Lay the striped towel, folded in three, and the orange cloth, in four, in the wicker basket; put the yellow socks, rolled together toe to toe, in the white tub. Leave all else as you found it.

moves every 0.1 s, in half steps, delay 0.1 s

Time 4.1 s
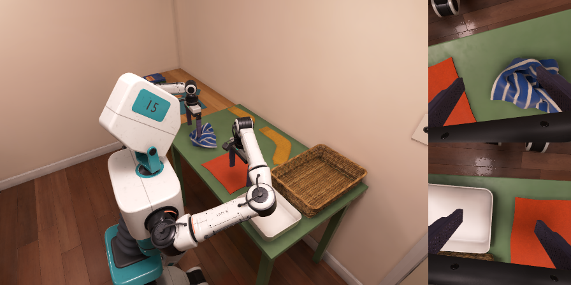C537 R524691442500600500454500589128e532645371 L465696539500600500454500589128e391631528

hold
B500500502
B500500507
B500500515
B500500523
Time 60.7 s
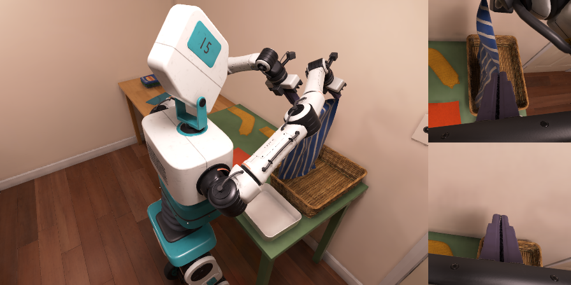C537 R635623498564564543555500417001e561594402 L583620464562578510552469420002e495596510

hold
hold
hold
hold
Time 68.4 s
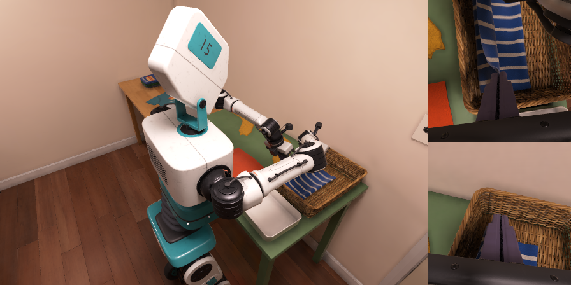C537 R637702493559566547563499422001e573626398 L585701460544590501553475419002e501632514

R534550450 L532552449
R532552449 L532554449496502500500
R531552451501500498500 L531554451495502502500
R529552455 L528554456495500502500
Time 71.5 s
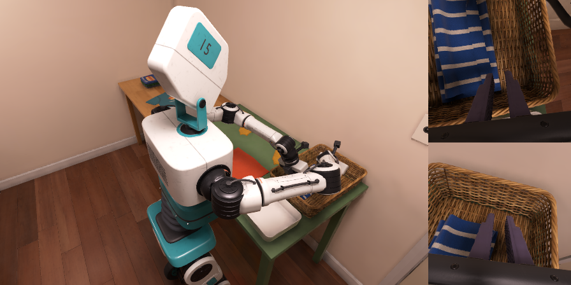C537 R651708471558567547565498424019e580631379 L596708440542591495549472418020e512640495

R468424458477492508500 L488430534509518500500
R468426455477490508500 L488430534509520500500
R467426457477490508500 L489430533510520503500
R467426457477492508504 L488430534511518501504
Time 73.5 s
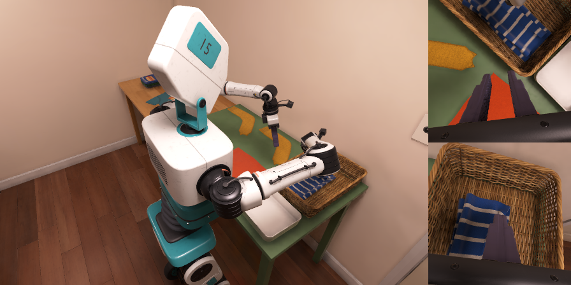C537 R633707472555579527555489418000e577621389 L569679486522597493487496401030e488623526

R531558519501500498500 L442510582508528514500
R531554515 L441510584508528514500
R521544507499500502500 L441510584508528514500
R507532495498500504500 L442508585508530514500
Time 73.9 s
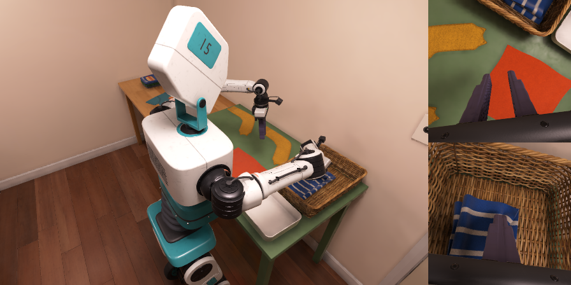C537 R638720476556579526554489416000e573635397 L556682504512599495466500406030e477624532

R488516480496500507500 L442508582508530514500
R473504467494502511500 L445508575507526513500
R465500465492502511500 L467504548505516507500
R465502465492500511500 L489502517
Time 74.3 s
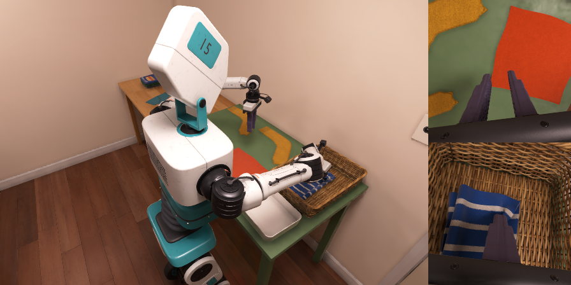C537 R636725473552582523554490416000e574636396 L543683522502600499446500416030e468624536

R465502465492500514500
R467500468492502514500
R478500481
hold
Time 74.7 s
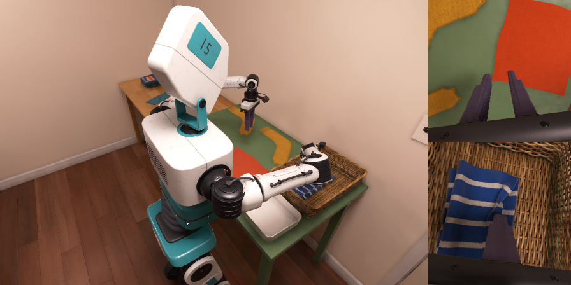C537 R629725465544588518554490416000e577632390 L542684524501600500444501417030e467624536

hold
hold
R500496525497500496500
R501492548497498489500
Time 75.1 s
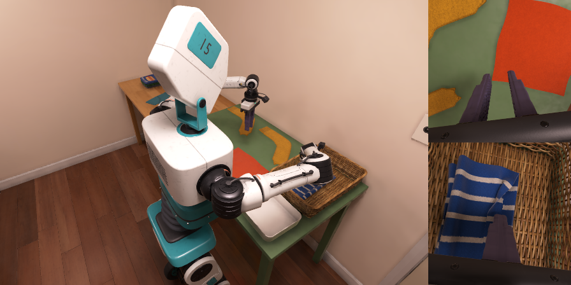C537 R628725464543589517554490416000e577631389 L542684524501600500445501417030e468624536

R509500559496498482500
R518508555495498479500
R512506536497498485500
hold
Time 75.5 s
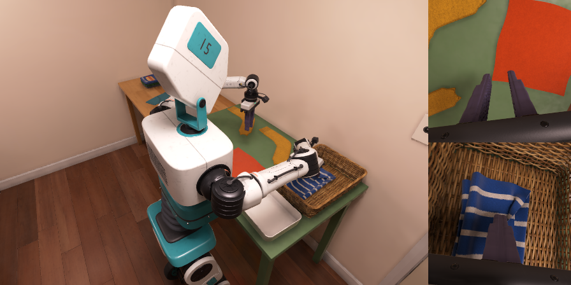C537 R630725476552584515553481418000e570637402 L542684524501600501445501417030e468624536

hold
hold
R502502501
R500506500
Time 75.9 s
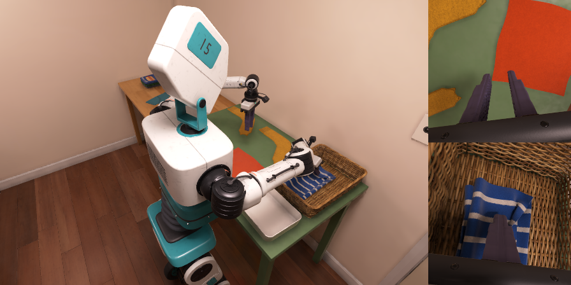C537 R630725477555582515553479418000e568637404 L542684524501600500445501417030e468624536

R500510500
R500512500
R500512500
R500512500
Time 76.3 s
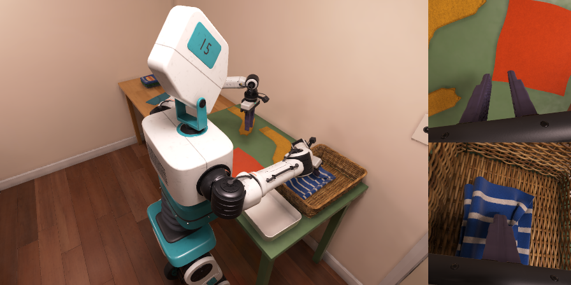C537 R630727477555582515553479418000e568639405 L542684524501600500445501417030e468624536

R500510500
R500510500
R500510500
R500500500
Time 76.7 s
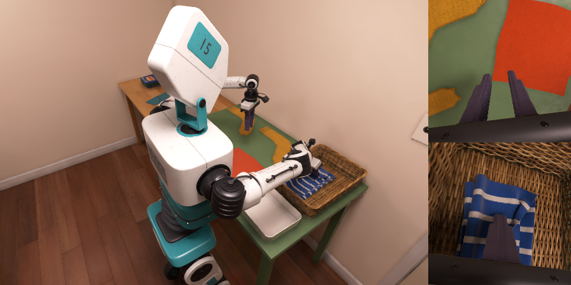C537 R630729477555582515553479418000e567640405 L542684524501600500445501417030e468624536

hold
R500502500
hold
hold
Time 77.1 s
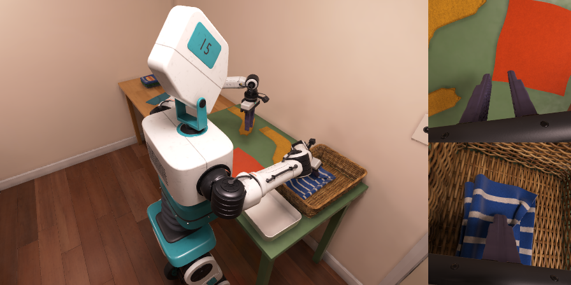C537 R630729477555582515553479418000e567640405 L542684524501600500445501417030e468624536

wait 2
R499496497
R501494494
R510494482
R516496470
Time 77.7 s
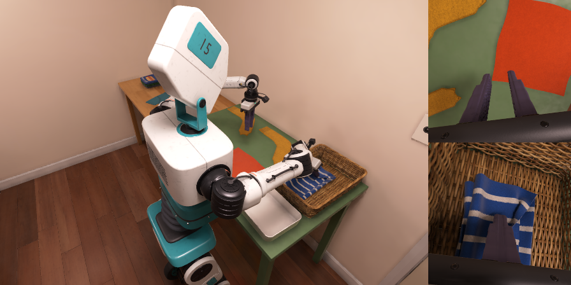C537 R630728477555582515553479418000e568639404 L542684524501600500445501417030e468624536

R516498463
R508500464499500502500
R492500468498500504500
R476500473494502506500
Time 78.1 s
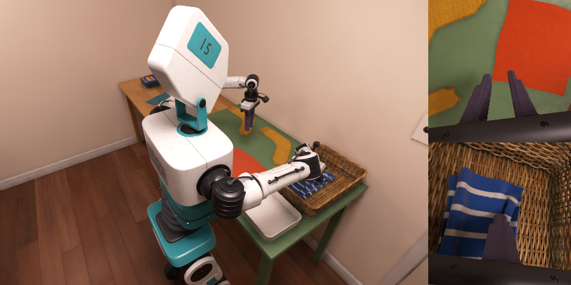C537 R633728470555582515553479418000e573636398 L542684524501600500445501417030e468624536

R468502476493502508500
R467500477495502509500
R466502475496502507500
R468502476496502507500
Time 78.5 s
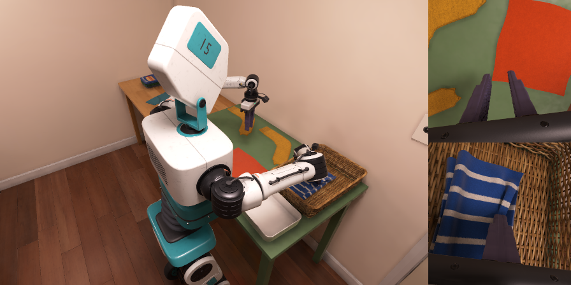C537 R627728464551585511553479418000e575633394 L542684524501600500445501417030e468624536

R481500485495502504500
hold
hold
hold
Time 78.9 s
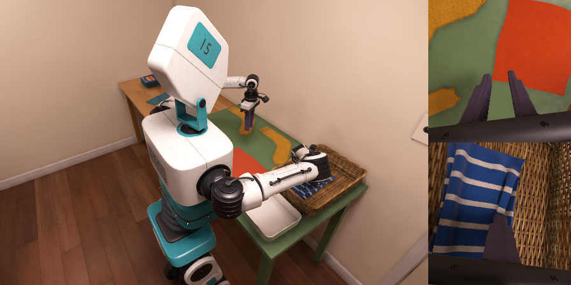C537 R623728461548587509553479418000e576631392 L542684524501600500445501417030e468624536

hold
hold
R489504492510500515500
R475508484518502526500
R471504477514502524500
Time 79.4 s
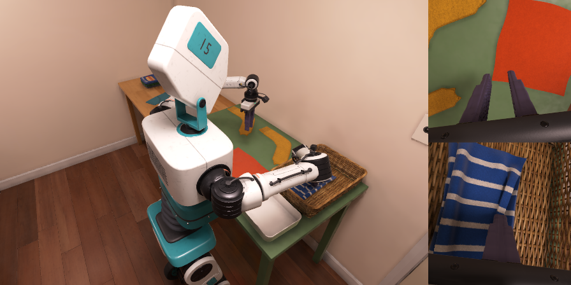C537 R621728460544589511554483417000e577631389 L542684525501600500445501417030e468624536

R467502477508500518500
R465502476500500513500
R464502474496500511500e507486483
R465502472494500511500
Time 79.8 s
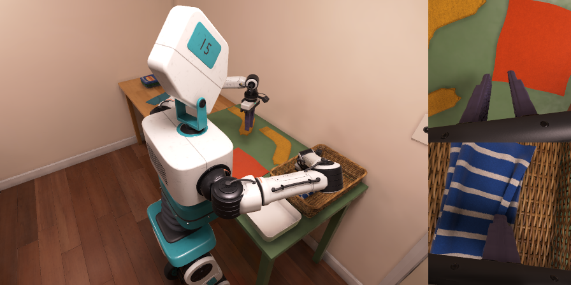C537 R614729455532593517554497416000e580630379 L542684524501600500445501417030e468624536

R466502470493500508500
R463502471493500508500
R465502472493500508500
R466502470494502511500
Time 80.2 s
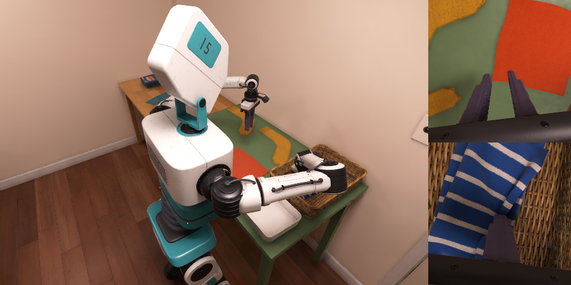C537 R607729449526596513555497416000e581627376 L542684524501600500445501417030e468624536

R466502470495502509500
R466502470493500508500
R472500469493500508500
R490496465496500507500
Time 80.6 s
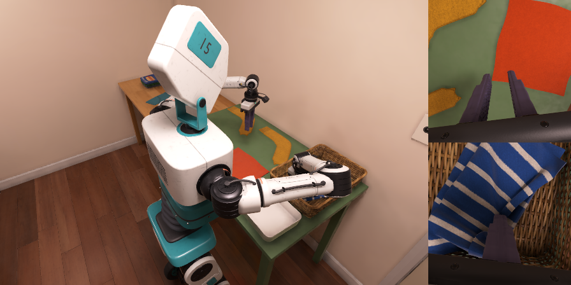C537 R599729442520598509554497416000e582626372 L542684524501600500445501417030e468624536

R507490463498500504514
R514466471501500503510
R514442483504500500520e500466463
R512424491505500498500e496456461
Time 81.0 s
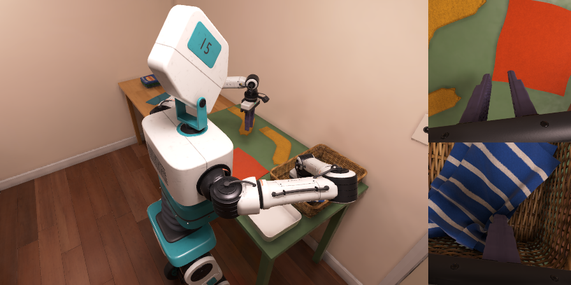C537 R599726435516598508554497416000e583623364 L542684524501600500445501417030e467624536

R511422492504500500500e494458465
R509448496e496476477
hold
R499500502500500500500
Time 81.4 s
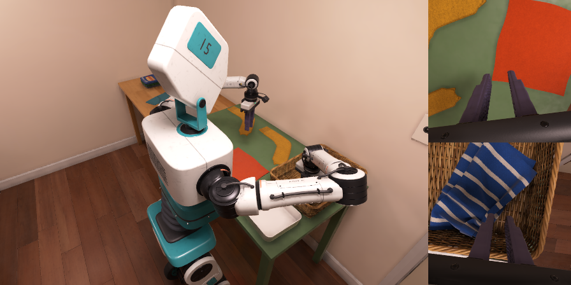C537 R601711433517598511554500416020e582615357 L542683524501600500445501417030e468624536

R499502502
hold
hold
R514504517502506496505
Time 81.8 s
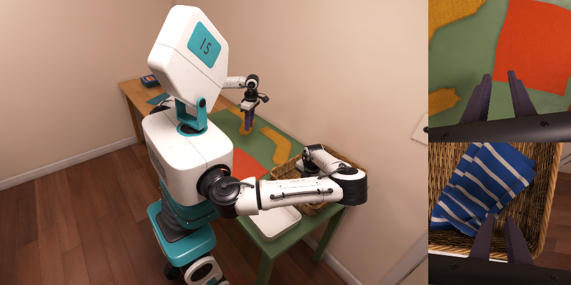C537 R601711433517598511554500416020e582615357 L542684524501600500445501417030e468624536

R527508538502510492500
R542510557504516489500
R550512571506520485508
R555512575506522485500
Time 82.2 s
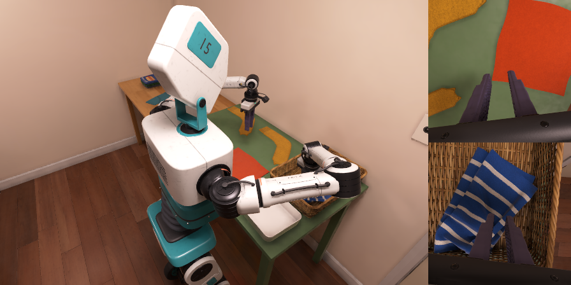C537 R608713443524596512546499411027e582617365 L542684524501600501445501417030e468624536

R556514576507522483503
R556514576507522483500
R556512576507522483503
R558512577507522483500
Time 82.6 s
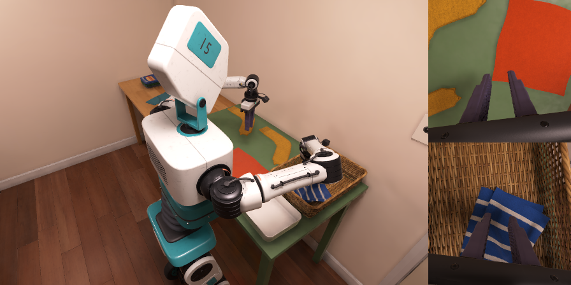C537 R621716459537593510530498405034e579623383 L542684524501600501445501417030e468624536

R554512573507520483500
R532506545506512489500
R512500516
R504498502502500496500
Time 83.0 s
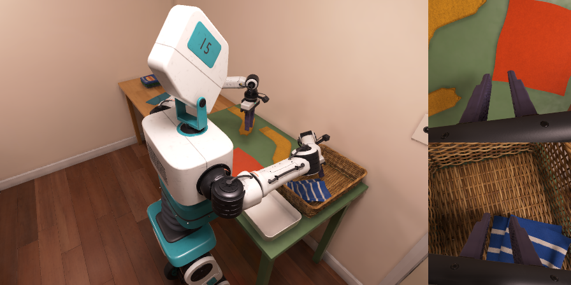C537 R629718471545589508519500402034e571633400 L542684525501600500445501417030e468624536

hold
hold
R500520504497502496497
R501540507495504493504
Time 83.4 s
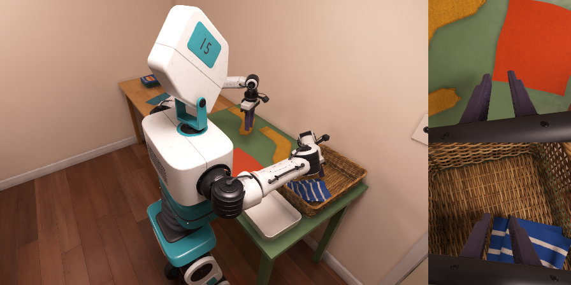C537 R630718472546588508518500402034e571632400 L542684524501600500445501417030e468624536

R501548510494504490500
R503542511496504491500
R502536505
R500526500
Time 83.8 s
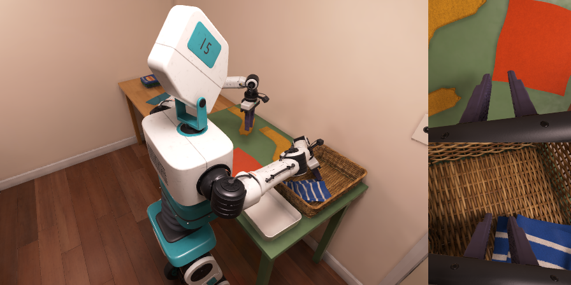C537 R630728474551586504515495401028e565641408 L542684524501600500445501417030e468624536

R500514500
hold
hold
R498510499499500502472
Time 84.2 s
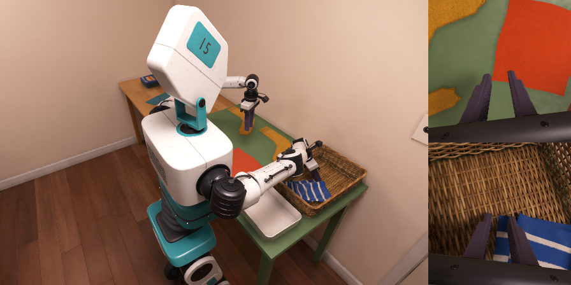C537 R630730474552585504515495401028e563644409 L542683524501600500445501417030e468624536

hold
hold
hold
hold
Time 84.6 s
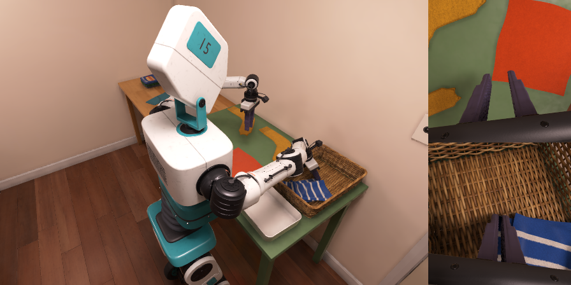C537 R630729474553585503515494401006e563644410 L542684524501600500445501417030e468624536

hold
R498510499
R498504499
R496494498
R494480499
R494460503
R488456505
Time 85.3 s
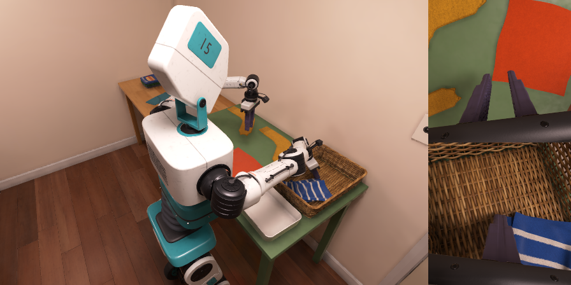C537 R629727474552585503515495401000e564641408 L542684524501600500445501417030e468624536

R500502500
hold
hold
hold
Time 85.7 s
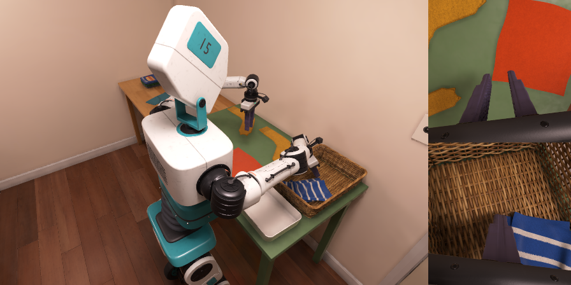C537 R629725474551586503515495401000e565640408 L542684524501600500445501417030e467624536

hold
R500494491503502490517
R500488479505502482540
R498482470509504475540e535472457
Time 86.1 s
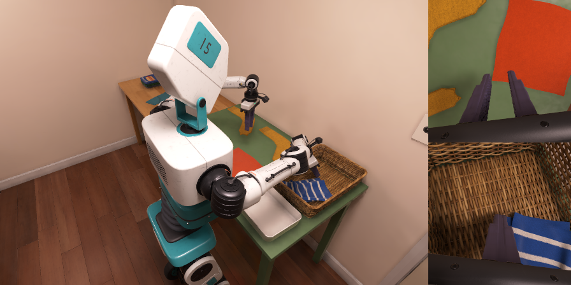C537 R629725473554584504515495401000e566638407 L542684524501600500445501417030e468624536

R498480462511506472540e531478455
R500486454509506475540e527486455
R502498446504506484537e523500458
R506510439501508494500e520504459
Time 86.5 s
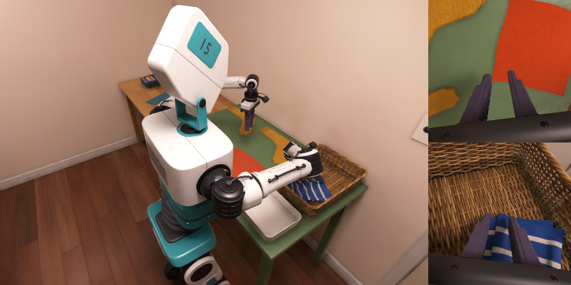C537 R629721465569572507511499401040e573633397 L542684524501600500445501417030e468624536

R507518438501508498500e519506458
R504522455500506500500e511508472
R503524474
R501526489
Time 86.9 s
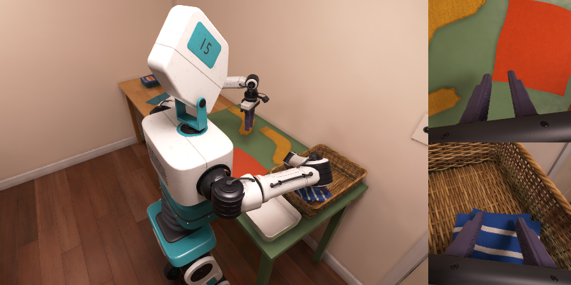C537 R630724453572569505506500400058e577634388 L542684524501600500445501417030e468624536

R500526496
R498516499
hold
hold
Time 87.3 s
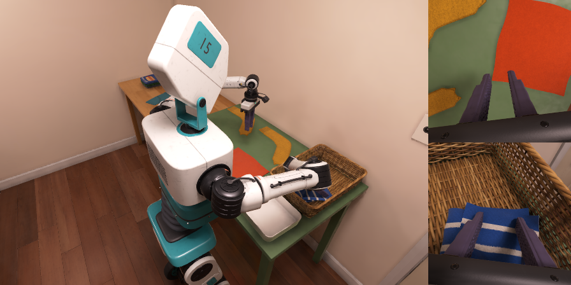C537 R630728451572569504505500400058e577637389 L542684524501600500445501417030e467624536

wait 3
R502504501
R503506504
R503506515499494502500
R505506528499488502500
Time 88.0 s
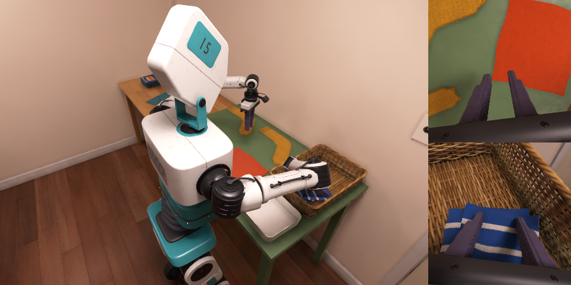C537 R630729452572569504505500400058e577637389 L542684524501600500445501417030e467624536

R509506534500486500500
R509506534500484500500
R509506534499484502500
R507506533501486503500
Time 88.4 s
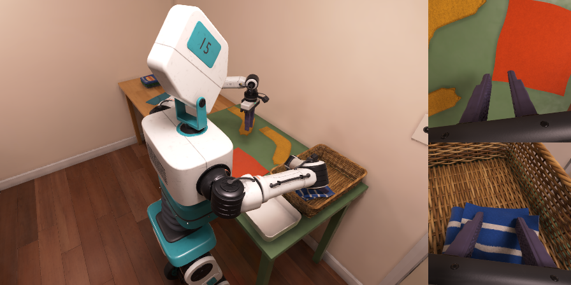C537 R632729458572569511515500401058e576638391 L542684524501600500445501417030e468624536

R502506522502490501500
hold
hold
hold
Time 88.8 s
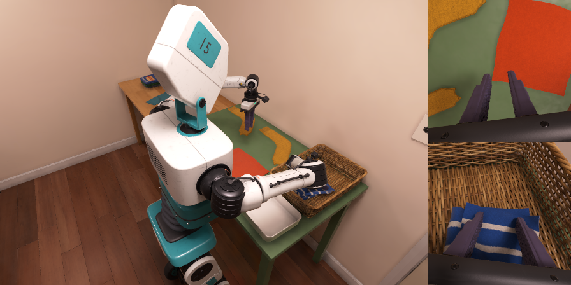C537 R633729463571569516522500402058e575639391 L542684524501600500445501417030e468624536

hold
R511506513499492502500
R522506526499486502500
R528506529499484502500
R529506530499484502500
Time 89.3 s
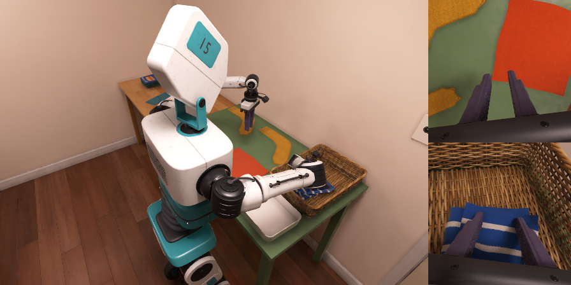C537 R635729465570569519527500404058e575639392 L542684524501600500445501417030e467624536

R529506530499486502500
R528506529499486502500
R530506525502488501500
R534506521500490500500
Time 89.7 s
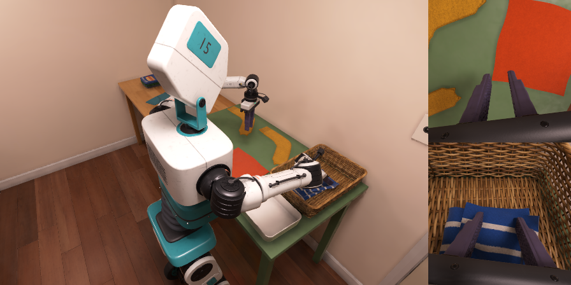C537 R642729472567570526537499407058e573642395 L542684524501600501445501417030e467624536

R534506521500492500500
R532502520500492500497
R516486509499494502500
R497462494498494504490
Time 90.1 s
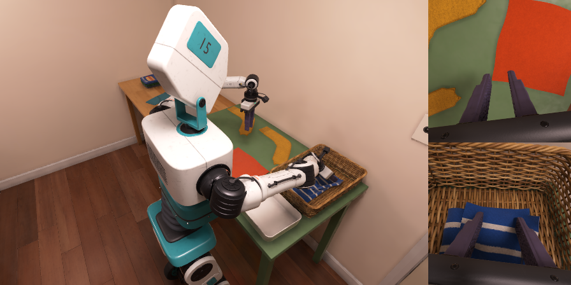C537 R649729476564570531543500410058e570647399 L542684524501600500445501417030e467624536

R481432476497490505495
R470416463492486510495
R465410460491482513500
R464410462490480515489
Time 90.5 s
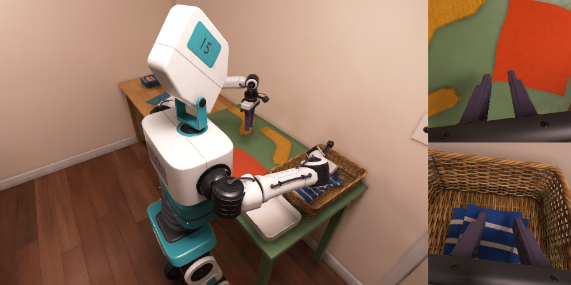C537 R645716472559573533550499413048e577633388 L542684524501600500445501417030e467624536

R465410460490482515500
R465408460492482514480
R465410460492480514500
R468416462491482513500
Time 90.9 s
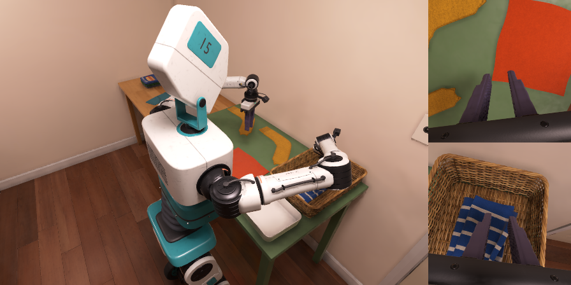C537 R637696464547581536562499421030e581618372 L542684524501600500445501417030e467624536

R478448477492488510500
R492482493
R500500500
hold
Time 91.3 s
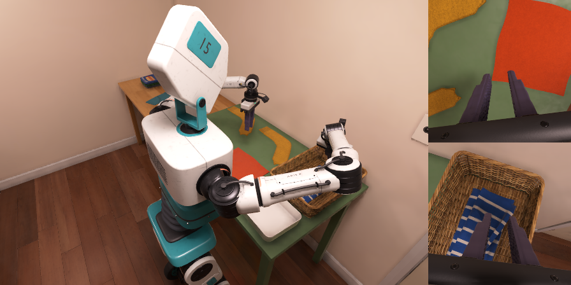C537 R633684458539585536569499427030e581612365 L542684524501600500445501417030e467624536

R498504499499502502505
R491520495496504507500
R481540492491506513507
R470560488485510519500
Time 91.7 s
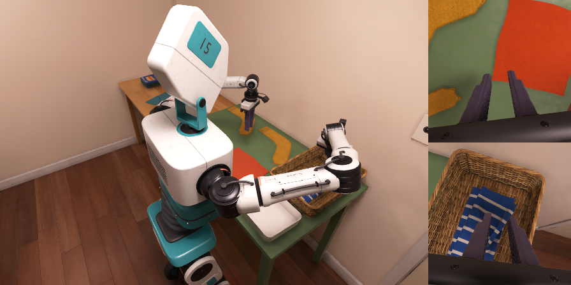C537 R632686458537586534567500426030e581613366 L542684524501600500445501417030e467624536

R463574484480512523511
R459580482479512525500
R459580482481514526505
R459580482481514526500
